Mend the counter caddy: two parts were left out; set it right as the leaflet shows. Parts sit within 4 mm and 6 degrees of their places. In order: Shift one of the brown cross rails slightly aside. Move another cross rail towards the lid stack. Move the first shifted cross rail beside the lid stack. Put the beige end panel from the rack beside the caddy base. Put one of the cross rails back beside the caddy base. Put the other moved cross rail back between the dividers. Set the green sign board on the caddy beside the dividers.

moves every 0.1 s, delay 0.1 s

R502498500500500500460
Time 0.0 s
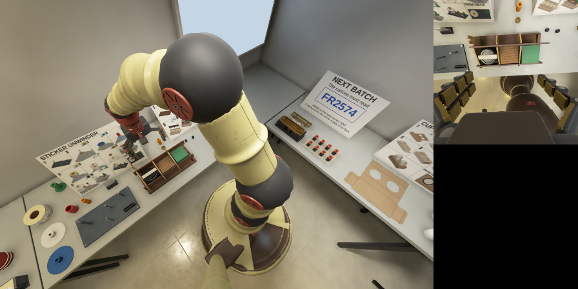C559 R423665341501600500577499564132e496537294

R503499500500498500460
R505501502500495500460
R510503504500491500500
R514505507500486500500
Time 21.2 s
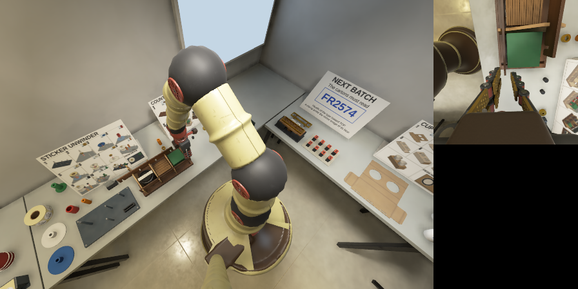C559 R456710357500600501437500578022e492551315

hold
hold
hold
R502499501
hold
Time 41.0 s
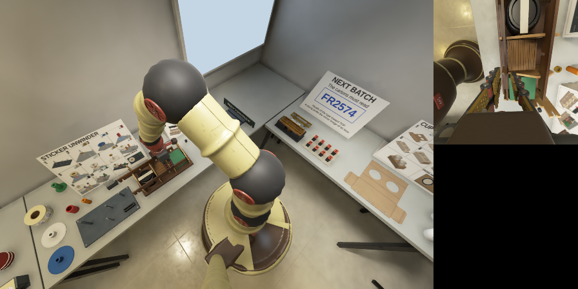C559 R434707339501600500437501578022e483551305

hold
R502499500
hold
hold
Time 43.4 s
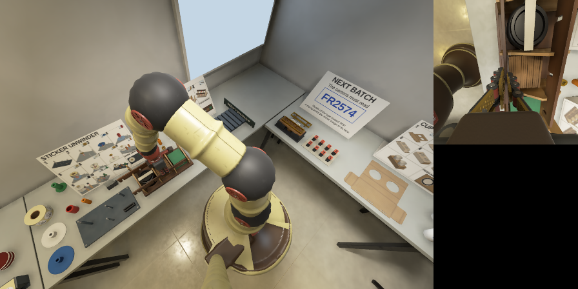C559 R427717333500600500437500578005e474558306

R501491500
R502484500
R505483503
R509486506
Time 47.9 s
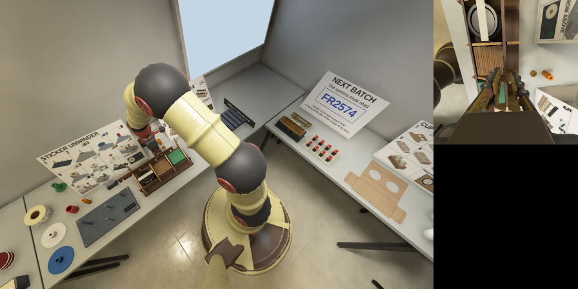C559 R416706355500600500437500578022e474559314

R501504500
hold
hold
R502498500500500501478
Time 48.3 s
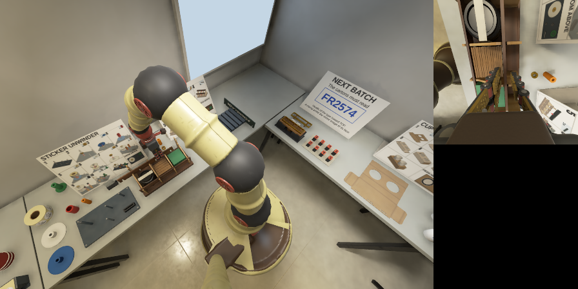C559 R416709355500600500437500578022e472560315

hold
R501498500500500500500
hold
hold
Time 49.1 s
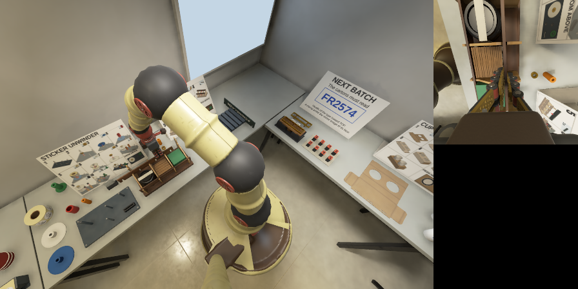C559 R416709355500600500437500578005e472560315

hold
R501497500
R501491500
R502485500
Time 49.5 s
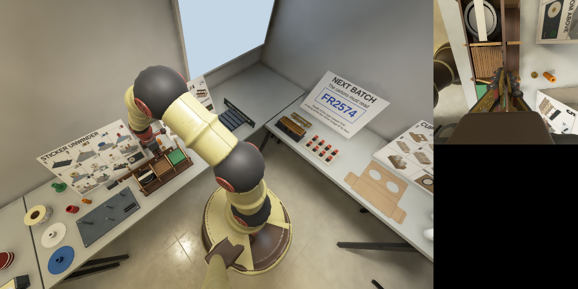C559 R416709355500600500437500578004e473560314

R504483501
R507486504
R513491509
R519496514
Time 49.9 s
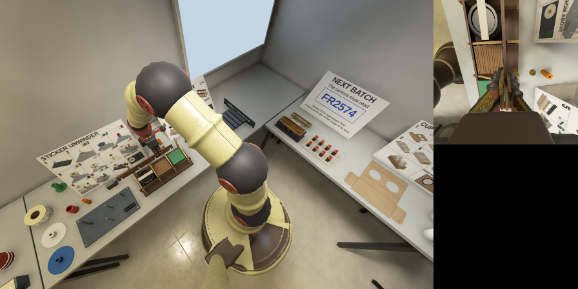C559 R418703357499600500437500577004e476556314

R522499516
R521500516
R516501511
R509504506
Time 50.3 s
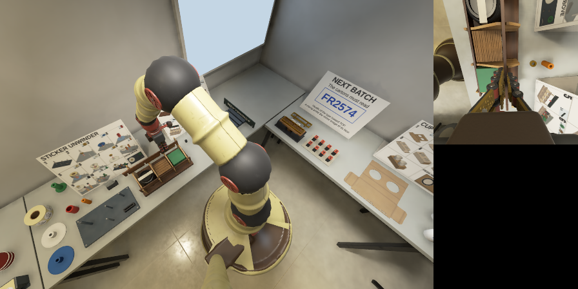C559 R426703363499600499437500578004e480556317

R504509502
R502512500
R501514500
R501514500
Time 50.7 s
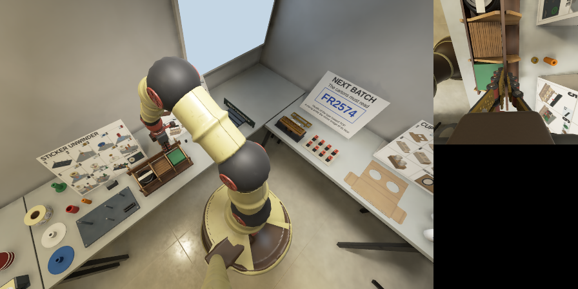C559 R427708364500600500437500578004e478559319

R502513500
R502510500
R501505500
hold
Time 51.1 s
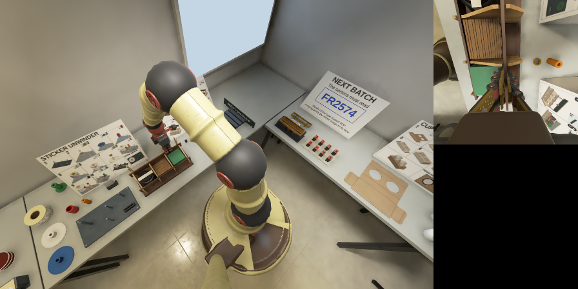C559 R427714364500600500437500577004e476562321

hold
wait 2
R501498500500500500516
hold
hold
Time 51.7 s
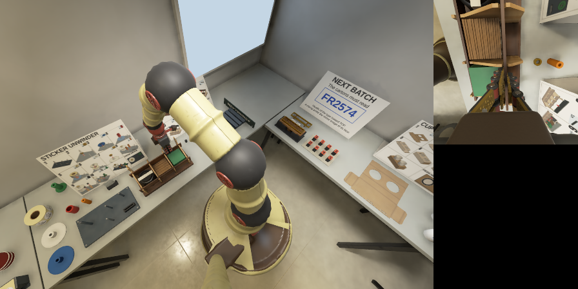C559 R427714364500600500437500577004e476562321

hold
hold
hold
R502497499
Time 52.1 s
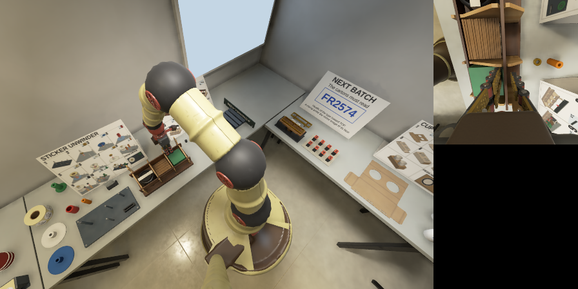C559 R427714364500600500437500578022e476562321

R502490499
R502481500
R502466501
R505456503500501500500
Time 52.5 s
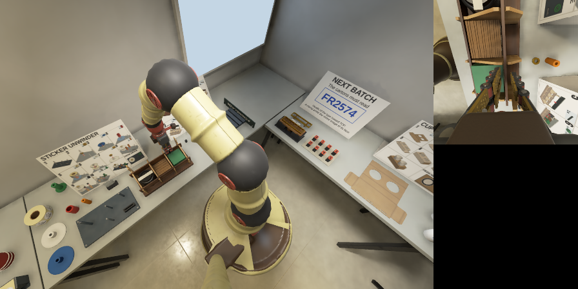C559 R428706364500600500437500577022e480557318

R511457509500504500500
R520468516500507499500
R531483525499511499500
R538494532499514500500
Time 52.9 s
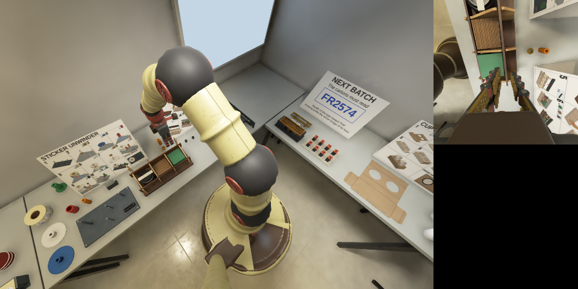C559 R433693370500600500443500582022e486551316

R542499535500516500500
R543501535500516499500
R543501535500516499500
R543502535501516500500
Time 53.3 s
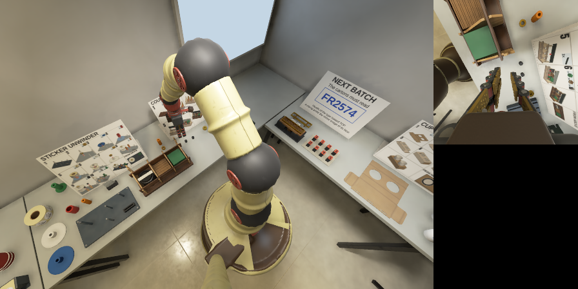C559 R453694386500600499467501594022e495552323

R543502535501516500500
R543502535501516499500
R543501535501516499500
R543502534501516499500
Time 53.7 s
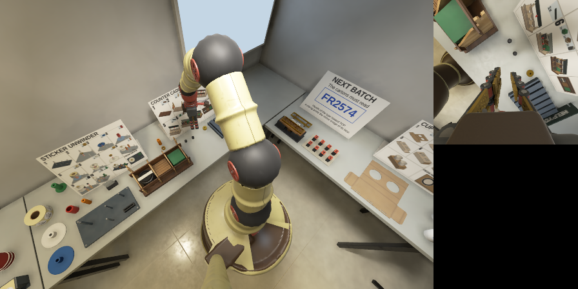C559 R471695402499600499490501600022e502554331

R542502535501516499500
R542502534500516499500
R542502535500516499500
R542502534501516499500
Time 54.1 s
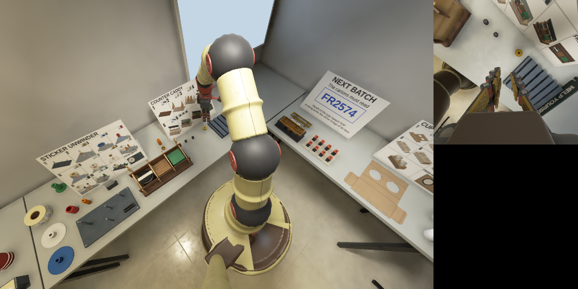C559 R489696417499600499515502599022e510559341

R542502534501516499500
R542501534501516499500
R542501534501516499500
R541501534501516500500
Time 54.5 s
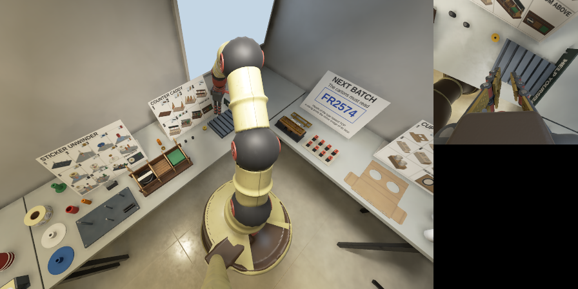C559 R504698431500600499535501594022e516563347

R541502534501516500500
R541501533501516499500
R541502533501516499500
R541503533501516499500
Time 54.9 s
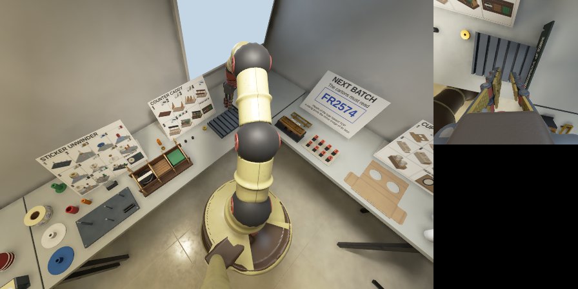C559 R524699448499600499559501580022e526574359

R538510530501515499500
R533519527501513499500
R524531519501509500500
R514538511501506500500
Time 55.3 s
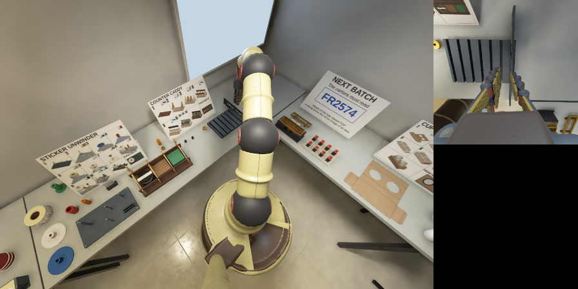C559 R538708460499600498574502568022e533587368

R506533504
R500521500
R498509498
hold
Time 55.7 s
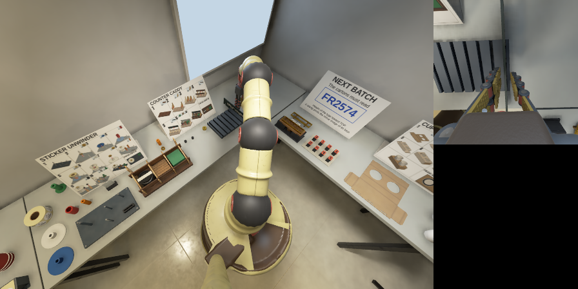C560 R540719461500600499575501566022e534595371

hold
hold
R500499499
hold
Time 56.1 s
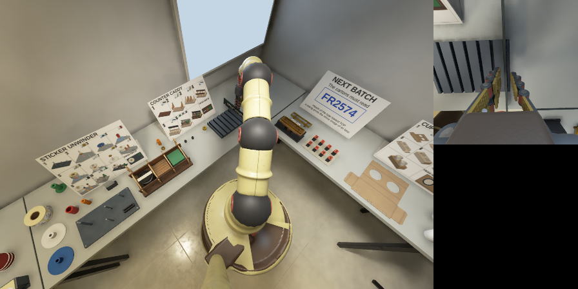C559 R540719461500600499575501566022e534595371

R499498499
hold
R499498498
hold
hold
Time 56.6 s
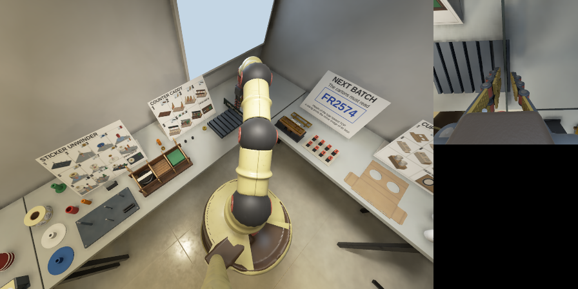C559 R540720461500600499575501566022e534595371

hold
R500503497500501499500
R501509495
R501515495
R501517497
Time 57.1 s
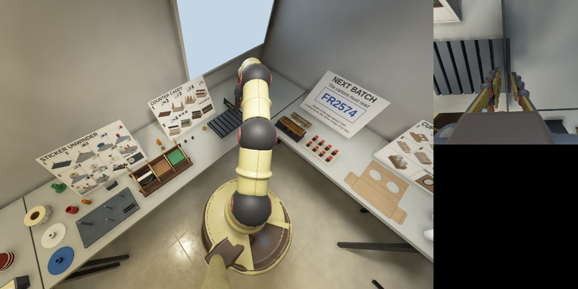C559 R540724460501600499576500565022e534597372

R500515498
R500510499
R500504499
hold
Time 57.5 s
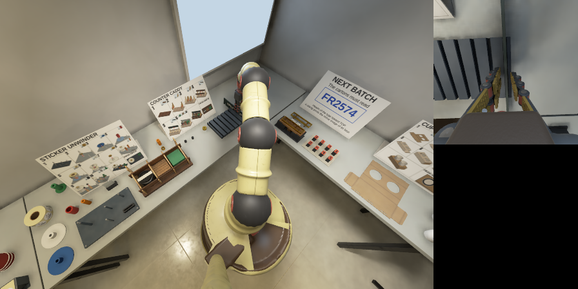C559 R540730460501600499576500565022e534600373

hold
R500498498501500500478
hold
hold
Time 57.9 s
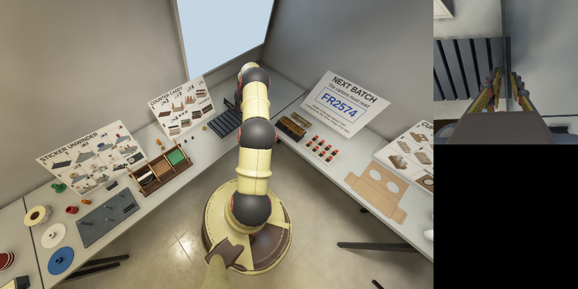C559 R540730460501600500576500565022e534600373

hold
hold
hold
hold
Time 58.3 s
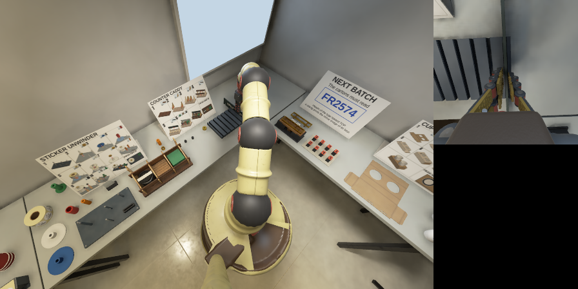C559 R540730460501600500576500565005e534600373

hold
hold
hold
R500496499
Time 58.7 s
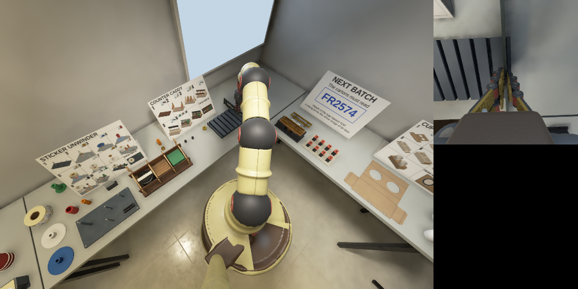C559 R540730460500600500576500565005e534600373

R500489499
R500479499
R499463498
R499450498
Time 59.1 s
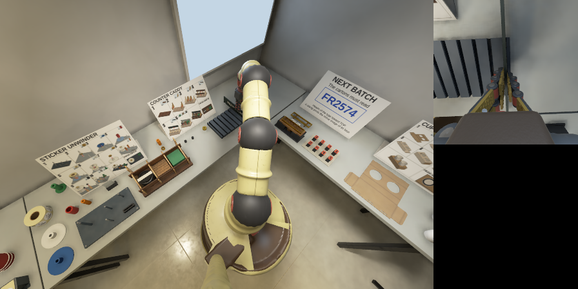C560 R540722460501600500576499565005e534594371

R498443497
R496443495499499500500
R490445491499497500500
R483448486499494500500
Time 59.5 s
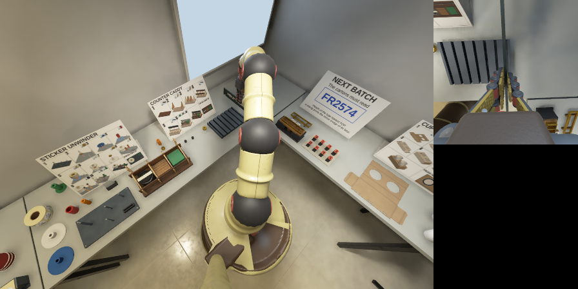C559 R539701459501600501575499566005e533584366

R473456478499491500500
R465466472499489500500
R459478468499487500500
R457487466499486500500
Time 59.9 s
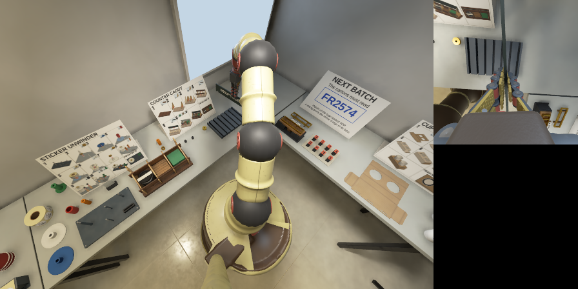C559 R524684448501600500563499578005e525566354

R456494465499486500500
R456496465499486500500
R456497465499486500500
R456497465499485501500
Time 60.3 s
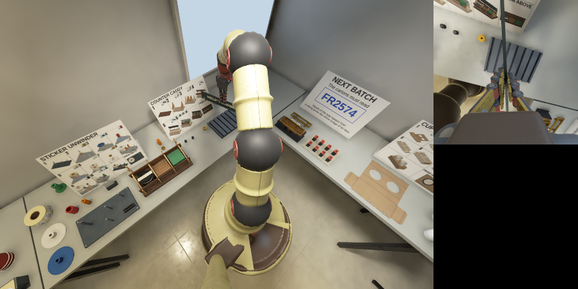C559 R505682433502600500545499589005e517558344

R456497465500485501500
R456497465500486500500
R456497465499486500500
R456497465499486501500
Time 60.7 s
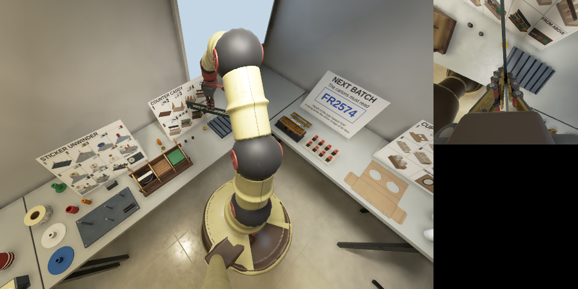C559 R489682421502600501527499596005e512554337

R456497465499486501500
R456497465499485501500
R455497465500485501500
R455497466500486500500
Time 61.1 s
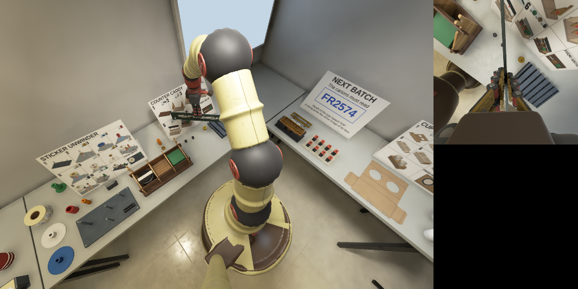C559 R467682404501600501502499600005e503550327

R456497466499486500500
R456498466499485501500
R456498465499486501500
R457497465499486501500
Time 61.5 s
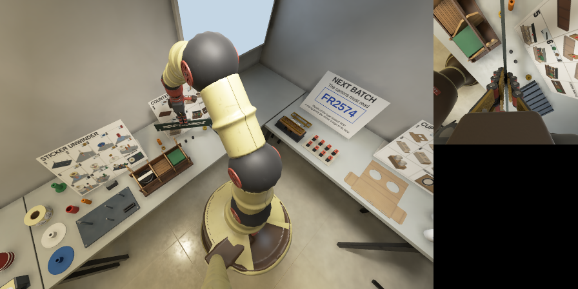C559 R448681390502600500481500598005e496549320

R457497466499486501500
R457497466500485501500
R456497466500485501500
R456497466499486501500
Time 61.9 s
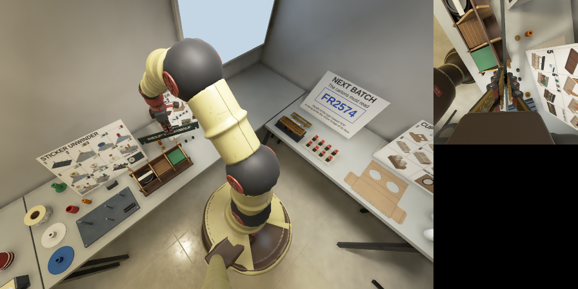C559 R429681375502600501459500591005e488548314

R457498467499486501500
R458498468499486501500
R464499472499488501500
R471500477500490501500
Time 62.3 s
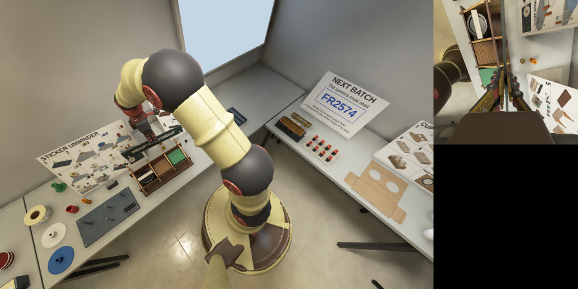C559 R413681362502600500443501583005e482550310

R483506486500494501500
R494510494
R500507499499499501500
hold
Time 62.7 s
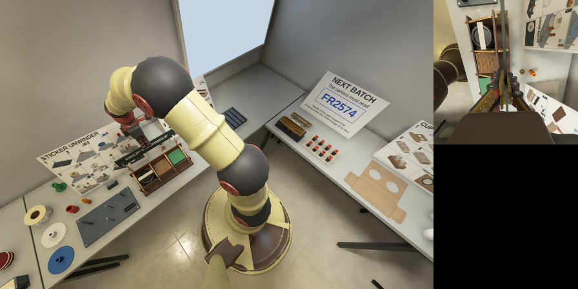C559 R407684357501600500437501578005e477552309

hold
hold
hold
R501498500
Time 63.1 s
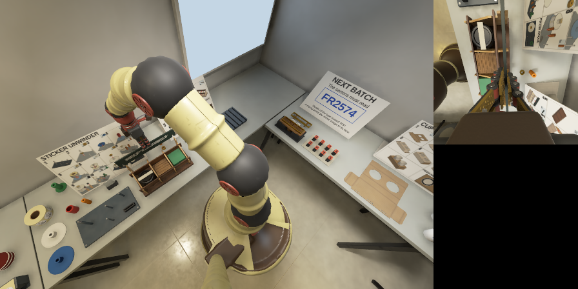C559 R407684357501600500437501578005e476552309

R502498501
hold
hold
hold
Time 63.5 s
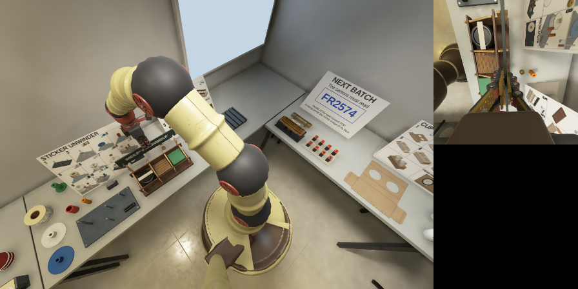C559 R407684357501600500437501578005e477552309

R503504500
R504510501
R505513501499500501500
R503513500
